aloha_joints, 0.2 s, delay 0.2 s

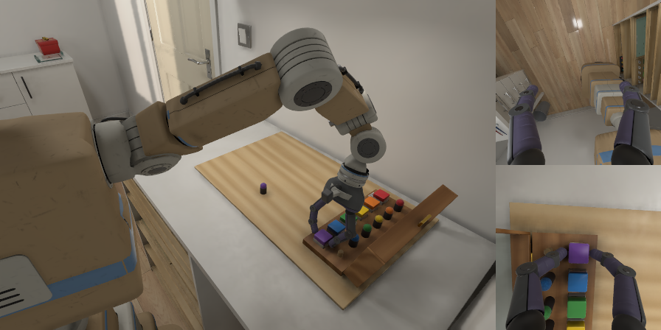R joints 41 133 -102 88 -56 46 32, -98 -612 46, -6 33 -94, 97 24 2, 35, tips 0 -26 145, 0 26 146. L joints 143 9 -147 68 -73 62 -139, 453 279 249, 0 0 -100, 0 -100 0, 126, tips 0 75 146, 0 -74 147. Torso joints 466. Base. Camera -452 -269 577, 75 -32 -58, -40 -92 -1
[2.495, 0.164, -2.557, 1.191, -1.282, 1.080, -2.420, 1.00, 0.000, 0.075, 0.146, 0.000, -0.074, 0.147, 0.721, 2.318, -1.772, 1.542, -0.985, 0.801, 0.557, 0.28, 0.000, -0.026, 0.145, 0.000, 0.026, 0.146, 0.466, 0.000, 0.000, 0.000]

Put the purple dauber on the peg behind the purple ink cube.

[2.494, 0.164, -2.558, 1.191, -1.282, 1.080, -2.420, 1.00, 0.000, 0.075, 0.146, 0.000, -0.074, 0.147, 0.649, 2.356, -1.693, 1.576, -1.012, 0.832, 0.529, 0.30, 0.000, -0.027, 0.145, 0.000, 0.027, 0.146, 0.466, 0.000, 0.000, 0.000]
